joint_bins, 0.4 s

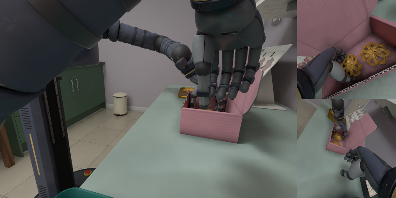R joints 39 35 -8 97 75 -98 -38, 540 -252 952, 4 8 -100, 43 90 9, 36, tips 15 21 124, 22 72 126, 4 72 125, -12 73 122, -28 75 109. L joints 76 26 -95 97 39 -68 77, 581 42 827, 1 0 -100, -99 11 -1, 71, tips 16 -3 125, 21 -89 125, 4 -89 125, -13 -84 122, -27 -86 109. Torso joints 655. Base. Camera 496 -507 1011, -22 94 -27, 97 24 1

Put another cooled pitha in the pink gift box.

128 128 128 128 128 128 128 96 128 128 128 128 128 128 128 128 128 128 128 128 128 128 128 124 127 127 126 124 130 129 151 128 128 128 128 128 128 128 128 128 128 128 128 128 128 128 128 128 128 128
